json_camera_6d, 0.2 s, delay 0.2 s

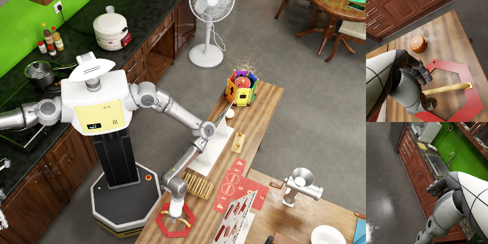R -685 340 1304, -1 60 80, 24 78 -58, 104, tips 9 -10 133, 25 112 135, 6 113 135, -11 113 131. L -47 490 1861, 3 35 94, 14 -93 34, 36, tips 14 -24 134, 26 -77 135, 7 -77 135, -11 -43 71. Base. Camera 1898, 1 -60 -80
{"right": {"position": [-0.685, 0.340, 1.304], "rotation": [0.970, -0.186, 0.153, 0.241, 0.780, -0.577], "gripper": 0.104, "thumb": [0.009, -0.010, 0.133], "index": [0.025, 0.112, 0.135], "middle": [0.006, 0.113, 0.135], "ring": [-0.011, 0.113, 0.131]}, "left": {"position": [-0.047, 0.490, 1.861], "rotation": [-0.990, -0.121, 0.077, 0.140, -0.931, 0.338], "gripper": 0.036, "thumb": [0.014, -0.024, 0.134], "index": [0.026, -0.077, 0.135], "middle": [0.007, -0.077, 0.135], "ring": [-0.011, -0.043, 0.071]}, "base": [0.000, 0.000, 0.000]}

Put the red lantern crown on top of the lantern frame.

{"right": {"position": [-0.685, 0.341, 1.304], "rotation": [0.970, -0.186, 0.153, 0.241, 0.780, -0.577], "gripper": 0.104, "thumb": [0.009, -0.010, 0.133], "index": [0.025, 0.112, 0.135], "middle": [0.007, 0.113, 0.135], "ring": [-0.011, 0.113, 0.131]}, "left": {"position": [-0.043, 0.513, 1.893], "rotation": [-0.992, -0.110, 0.069, 0.127, -0.933, 0.337], "gripper": 0.037, "thumb": [0.014, -0.024, 0.134], "index": [0.026, -0.077, 0.135], "middle": [0.007, -0.077, 0.135], "ring": [-0.011, -0.043, 0.071]}, "base": [0.000, 0.000, 0.000]}
